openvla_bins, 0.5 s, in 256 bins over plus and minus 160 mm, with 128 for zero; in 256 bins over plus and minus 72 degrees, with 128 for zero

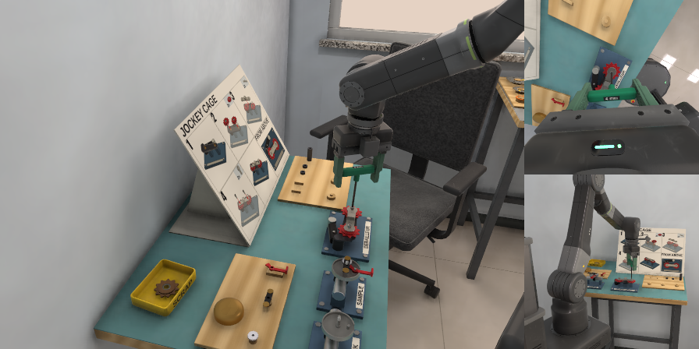R 204 8 932, 0 85 53, 97 -12 20, 75. Base. Camera 635, 1 -85 -53

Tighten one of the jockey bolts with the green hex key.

128 130 129 128 153 144 151 128 128 128
